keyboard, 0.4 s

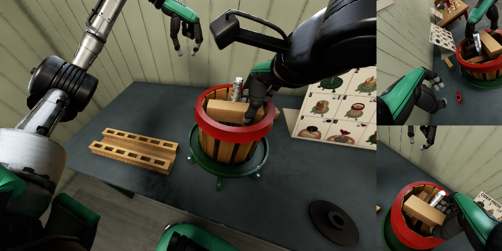R 123 212 240, -11 99 5, 27 -2 96, 50, tips 15 14 125, 21 79 126, 4 79 125, -13 79 122, -27 82 109. L -14 147 473, 0 100 0, -100 0 -3, 26, tips 14 -22 124, 24 -62 125, 7 -62 125, -10 -42 56, -21 -41 51. Base. Camera 468, -6 73 68, 100 9 0

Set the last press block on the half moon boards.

R> r20 s1
